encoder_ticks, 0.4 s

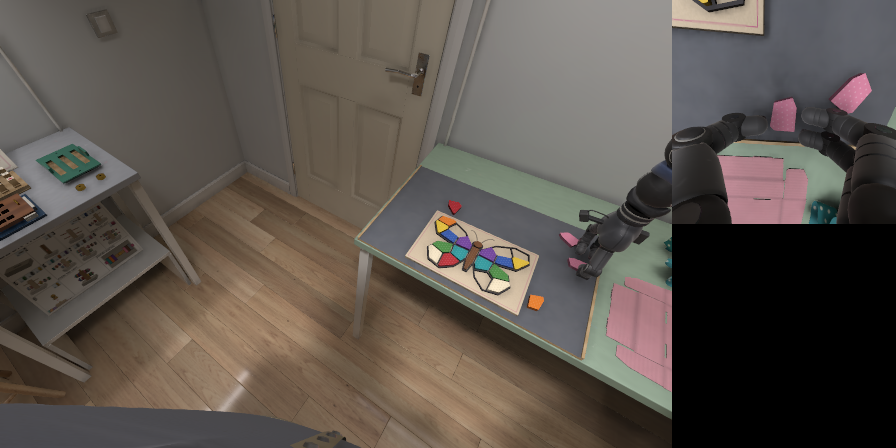R joints 96 44 -114 88 -69 4 144, 832 -362 30, 1 1 -100, 98 -17 1, 38, tips 0 -31 159, 15 30 161, -15 29 160. Torso joints 680. Camera 128 27 714, 60 29 -75, 43 -90 -1
3139,2549,751,3054,1260,2098,3691,38,0,-31,159,15,30,161,-15,29,160,680

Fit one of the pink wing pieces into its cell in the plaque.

3131,2543,749,3047,1260,2093,3692,38,0,-32,159,15,29,160,-15,29,160,680
